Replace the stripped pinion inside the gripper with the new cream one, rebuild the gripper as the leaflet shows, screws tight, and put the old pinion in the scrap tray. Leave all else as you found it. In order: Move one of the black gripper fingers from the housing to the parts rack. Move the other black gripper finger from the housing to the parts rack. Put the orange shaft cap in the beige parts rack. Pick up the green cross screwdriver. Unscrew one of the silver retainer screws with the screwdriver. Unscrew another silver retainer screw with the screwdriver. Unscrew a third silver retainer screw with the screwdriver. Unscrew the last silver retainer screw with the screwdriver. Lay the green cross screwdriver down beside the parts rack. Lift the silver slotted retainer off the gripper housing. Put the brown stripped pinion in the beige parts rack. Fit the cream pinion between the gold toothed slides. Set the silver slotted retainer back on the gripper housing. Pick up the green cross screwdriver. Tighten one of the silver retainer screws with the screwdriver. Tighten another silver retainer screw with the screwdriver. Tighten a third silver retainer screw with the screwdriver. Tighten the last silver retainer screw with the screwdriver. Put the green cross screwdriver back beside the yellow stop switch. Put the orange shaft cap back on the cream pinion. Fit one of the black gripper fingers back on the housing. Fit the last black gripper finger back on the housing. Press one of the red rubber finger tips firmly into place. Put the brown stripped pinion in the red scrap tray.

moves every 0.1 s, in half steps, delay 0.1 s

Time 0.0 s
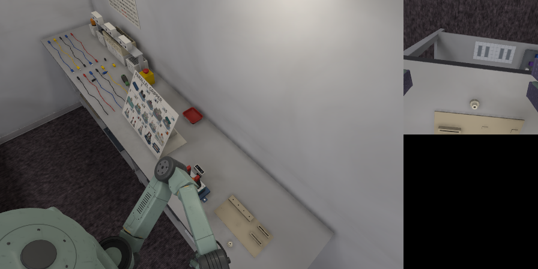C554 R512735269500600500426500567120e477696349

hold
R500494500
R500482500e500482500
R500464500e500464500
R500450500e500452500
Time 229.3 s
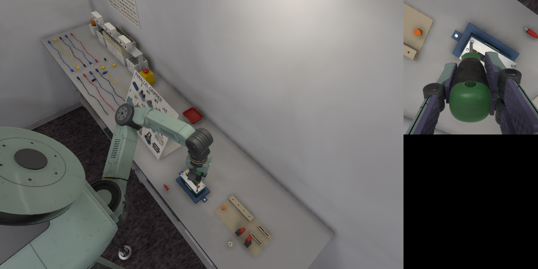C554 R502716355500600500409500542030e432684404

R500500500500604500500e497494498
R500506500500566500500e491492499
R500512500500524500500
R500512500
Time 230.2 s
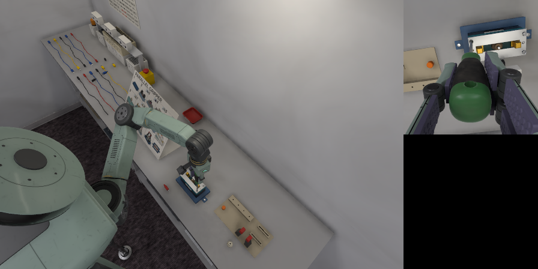C554 R502718355500600500445500584030e431684404

R499504502500408500500
R500504500502394501500e482464485
R500504500502390501500e498490496
R500504500499392502500e502500501
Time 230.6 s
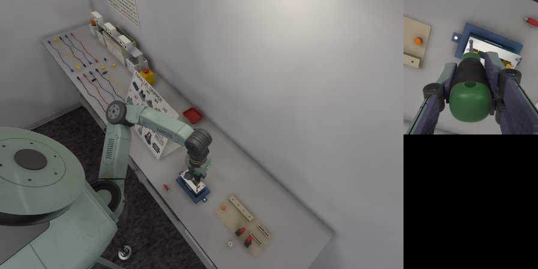C554 R502718356501600500408501540030e426676401

R499506502500390500500e499502502
R500506500500390500500e503506502
R500506500500392500500e498500499
R500506500499392502500e497496498
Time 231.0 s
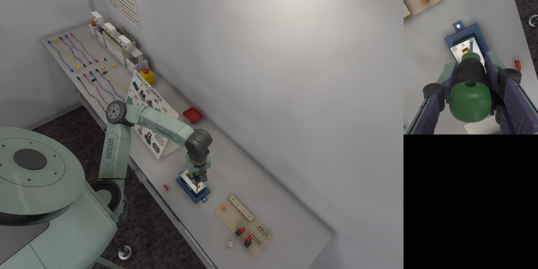C554 R502718356501600500406501465030e427677401

R500506500500390500500e498504503
R500506500500388500500e504510505
R500506500500390500500e500506503
R500506500498390499500e499504502
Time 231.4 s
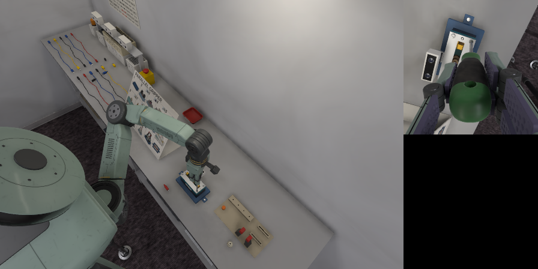C554 R502718356500600501457500410030e427676401

R500506500498392499500e497502500
R500506500500394500500e497500500
R501506498500392500500e499502502
R500506500501390498500e502508504
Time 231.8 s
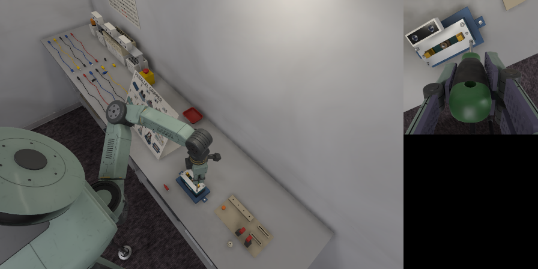C554 R502718356500600500532500405030e427676401

R502506501501392498500e497500500
R502506501500388500500e494496498
R502506501501388498500e499502502
R500506500501390498500e501510506
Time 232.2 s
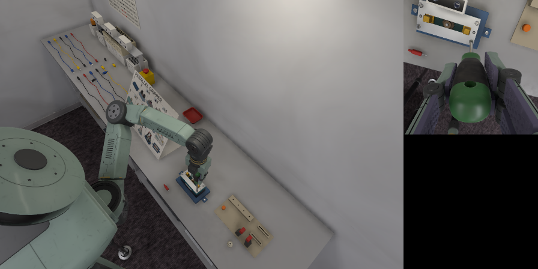C554 R502718356499600500589500454030e426676401

R502506501501390498500e496496499
R502506501501390498500e492488494
R502504501501398498500e491486491
R502498501501434498500
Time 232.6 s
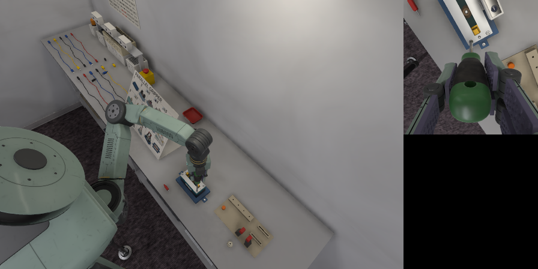C554 R502718355500600500596500529030e426675401

R503492500500478500500
R503490500501536498500
R501494498501584498500
R500498500502606501500
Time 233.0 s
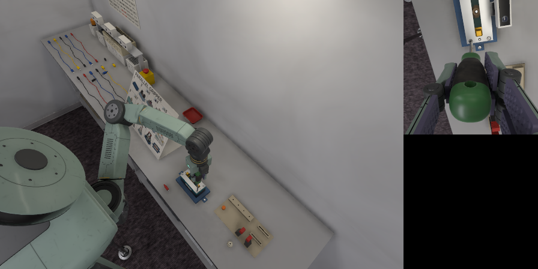C554 R502716355500600500589500546030e426675400

R500500500502610501500
R500500500500610500500e521532512
R500500500500610500500e507512505
R500500500500610500500e500500500
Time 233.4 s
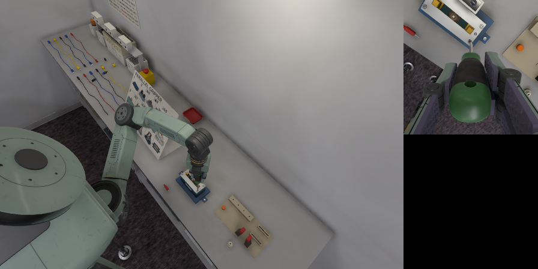C554 R502716355500600500595500470030e432684404

R500500500500610500500e497494498
R500500500500608500500e502502501
R500500500500610500500e503506502
R500500500500612500500e500500500
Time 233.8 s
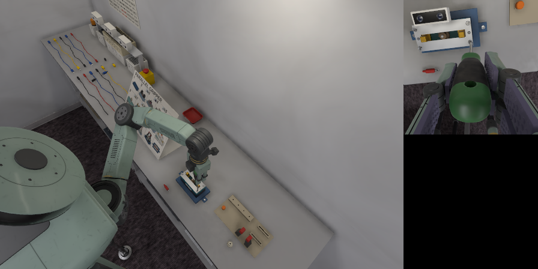C554 R502716355500600500547500412030e432684404

R500500500500612500500e498492496
R500498500500612500500e502504501
R500500500500610500500e502504501
R500500500500612500500e500500500
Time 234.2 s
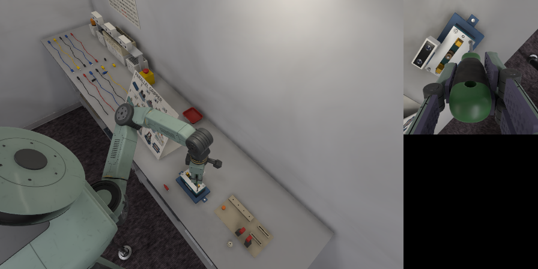C554 R502716355500600500469500405030e432684404

R500500500500610500500e498496499
R500500500500608500500e500498500
R500500500500610500500e497494498
R500500500500610500500e502504501
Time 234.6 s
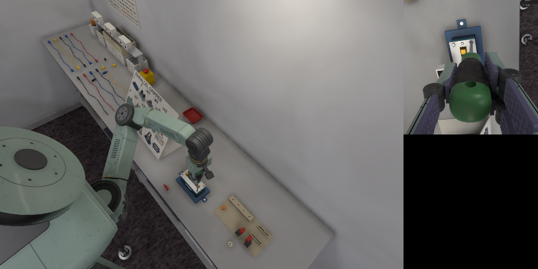C554 R502716355500600500410500456030e432684404

R500498500500610500500e503506502
R500498500500610500500e500498500
R500500500500610500500e495492497
R500500500500612500500e498498499
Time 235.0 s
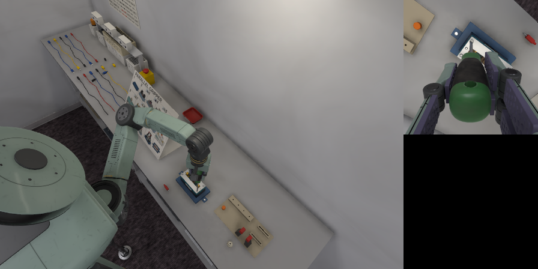C554 R502716355500600500405500532030e432685404

R500500500500604500500e498498499
R500506500500564500500
R498514499500528500500
R500512500
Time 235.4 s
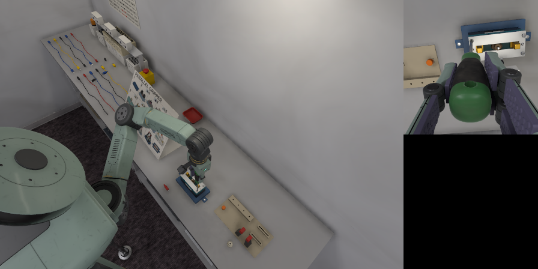C554 R502717355500600500446500584030e432684404

R500506500500500500500
hold
hold
R499504502500484500500e490488497
R498504503500464500500
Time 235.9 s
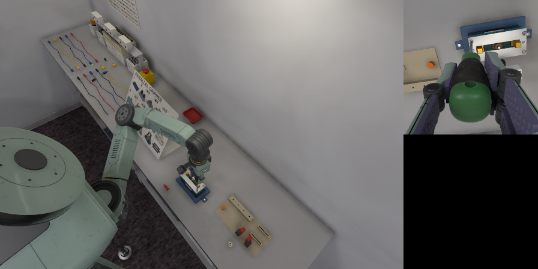C554 R502718355500600500449500586030e432685405

R499504502500432500500
R499504502502408501500
R500504500502394501500e482466485
R499504502502392501500e493490495
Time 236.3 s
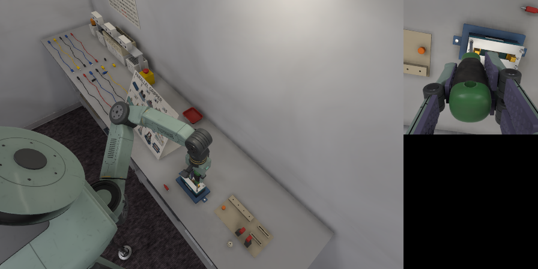C554 R502718356501600500417501556030e428678402

R499504502499392502500e495492497
R499504502499392502500e497496498
R500504500502390501500e502500501
R500504500502390501500e504502501
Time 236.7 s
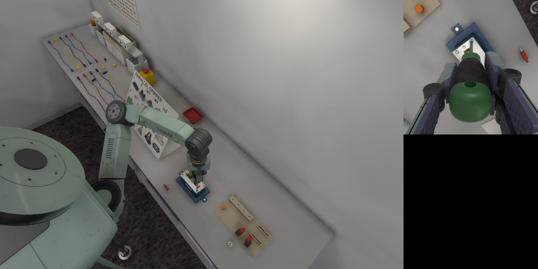C554 R502718356501600500401501484030e426676401

R500504500500390500500e502502501
R500504500500392500500e500506503
R500506500500392500500e498498499
R500506500500390500500e497496498
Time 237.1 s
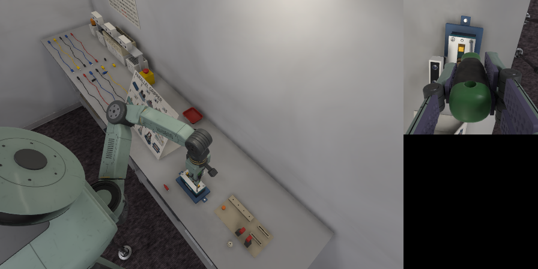C554 R502718356500600500440500420030e427677401

R500506500500388500500e498504503
R500506500500392500500e504510505
R500506500500390500500e497498500
R500506500500392500500e496498499
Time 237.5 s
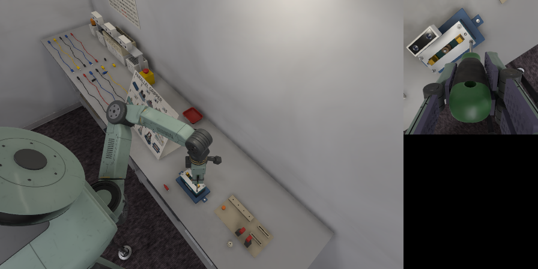C554 R502718356500600500514500401030e427677401

R500506500500392500500e499504502
R502506501500390500500e499504502
R502506501500392500500e499502502
R502506501501392498500e502506504
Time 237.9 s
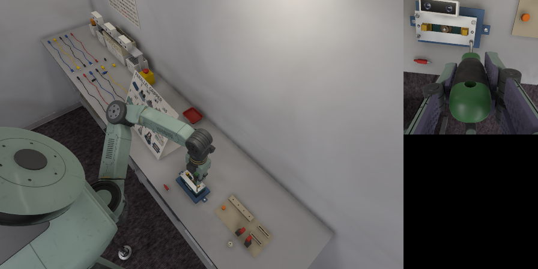C554 R502718356500600500579500439030e427676401

R500506500501392498500e496498499
R502506501501390498500e495494497
R502506501501390498500e490484490
R502504501502398501500e496490495
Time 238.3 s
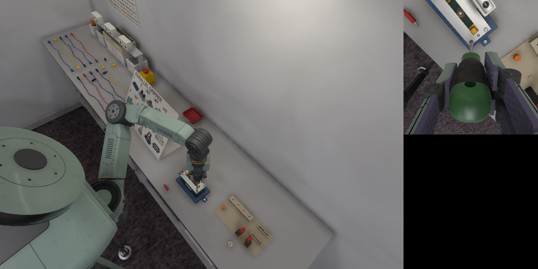C554 R502718356500600500599500511030e426676401

R503498500503434500500
R503490500503480500500
R503490500501538498500
R500494500501584498500
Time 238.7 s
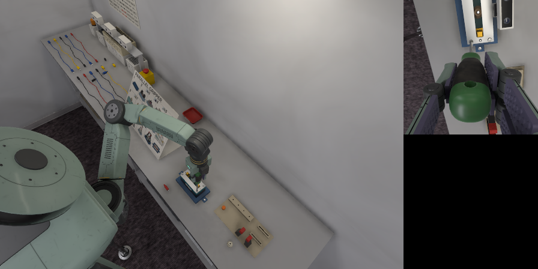C554 R502717355500600500584500554030e426673400

R500500500500604500500
R500500500499610502500
R500500500500610500500e520528509
R500500500500610500500e509512504
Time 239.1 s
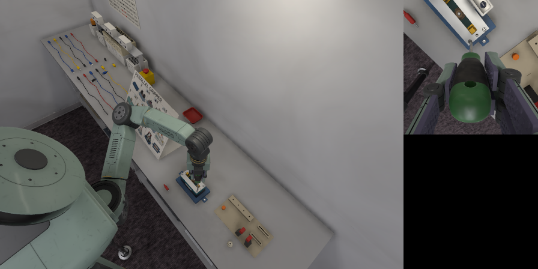C554 R502716355500600500599500489030e431683404

R500500500502612501500e504502501
R500500500500608500500e498498499
R500500500500610500500e494492498
R500498500500610500500e496496499
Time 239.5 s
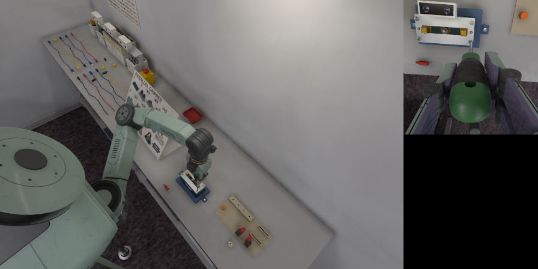C554 R502716355500600500562500422030e432684404

R500500500500610500500e500500500
R500500500500610500500e502504501
R500500500500608500500e502504501
R500500500500610500500e500502500
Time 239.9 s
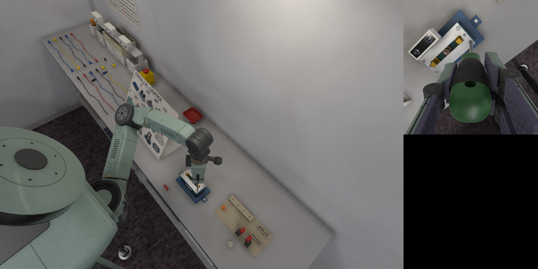C554 R502716355500600500488500401030e432684404

R500500500500610500500e497494498
R500498500500612500500e502502501
R500498500500612500500e503506502
R500500500500612500500e500500500
